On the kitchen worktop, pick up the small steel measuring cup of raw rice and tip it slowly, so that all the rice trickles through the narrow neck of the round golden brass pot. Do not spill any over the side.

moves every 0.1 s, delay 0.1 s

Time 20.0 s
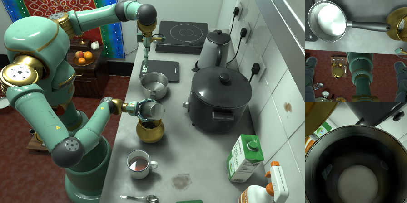C548 R500659381599506491511437577055t500467596i500533597e438640328 L494630426500600500491500400083t500550596i500451597e467609479

hold
R500498500503500500500
R502496498507501500500
R504493496513502501500
R507491494519502501500
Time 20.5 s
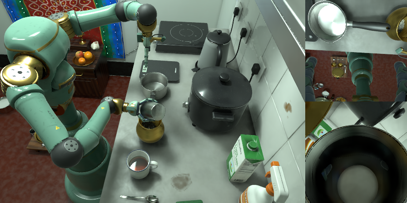C548 R501658381599507490512432572055t500467596i500533597e438640328 L494630426500600500491500400083t500550596i500451597e467609479

R510490491524503501500e497494495
R512489488528504502500
R514490488529505502500
R515492488529505502500
R517495487529506501500
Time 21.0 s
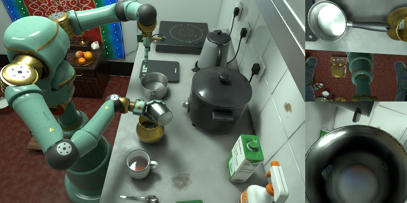C548 R509653374598517489520405524055t500467596i500533597e436638325 L494630426500600500491500400083t500550596i500451597e467609479

R517498486529507501500e501500500
R517499487529507502500
R516499487528507502500
R516502486528508501500
R517504486528509501500
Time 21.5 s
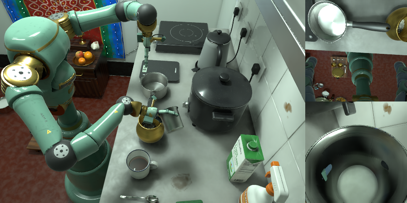C548 R518654368596527488523406474055t500467596i500533597e435639325 L494630426500600500491500400083t500550596i500451597e467609479

R517507486528510501500
R517510486528510501500e505506507
R516512486527511501500
R516513486527511501500
R516516486527512501500
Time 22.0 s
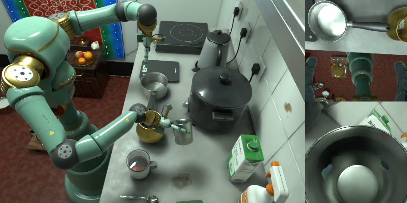C548 R528659360592537486515435426055t500467596i500533597e437642328 L494630426500600500491500400083t500550596i500451597e467609479

R516518485527513501500
R517521485526513500500e509508515
R518523486526513500500
R517528487525513501500
R515534489522513501500
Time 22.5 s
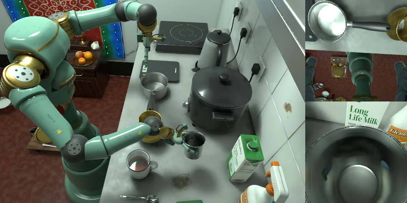C548 R540674351587547485492485402055t500467596i500533597e441649338 L494630426500600500491500400083t500550596i500451597e467609479

R510533492515509500500
R506530496508505500500
R503523497503502500500
R501517499501501500500
R500512500
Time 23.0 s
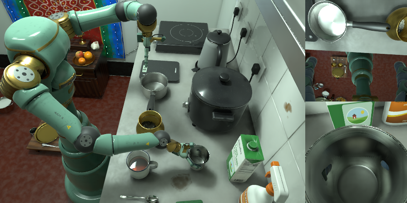C548 R544688348585550485482500402055t500467596i500533597e445653346 L494630426500600500491500400083t500550596i500451597e467609479

R499508501
R499505501
R499504501
R499502501
R498501501
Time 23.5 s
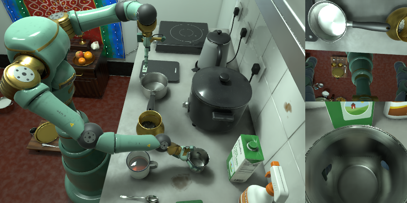C548 R545693348585550485482500402055t500467596i500533597e446653350 L494630426500600500491500400083t500550596i500451597e467609479

hold
hold
R498500500
hold
hold
R498499500
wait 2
